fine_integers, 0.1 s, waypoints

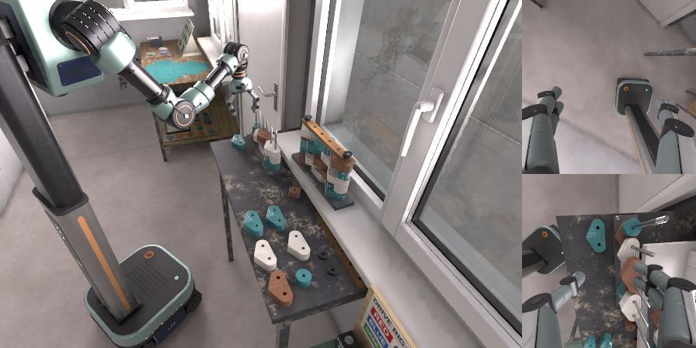R 557 -270 200, 10 -1 -99, 83 -55 9, 68, tips 0 -43 145, 12 42 146, -12 42 147. L 423 327 177, 0 0 -100, 0 -100 0, 126, tips 0 75 145, 12 -74 147, -12 -74 147. Base. Camera -296 -1039 782, 61 49 -62, 62 -78 0
55661,-27013,19993,27146,14561,1327,6773,0,-4304,14536,1151,4194,14649,-1151,4163,14672,42343,32745,17656,31408,-1,0,12610,0,7514,14544,1152,-7408,14653,-1151,-7408,14653,0,0,0

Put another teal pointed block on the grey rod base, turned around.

55504,-24388,16794,27571,14782,88,6820,0,-4325,14536,1151,4227,14650,-1151,4196,14674,42391,32644,17666,31410,0,15,12610,0,7515,14544,1152,-7410,14652,-1151,-7410,14652,-34,44,9
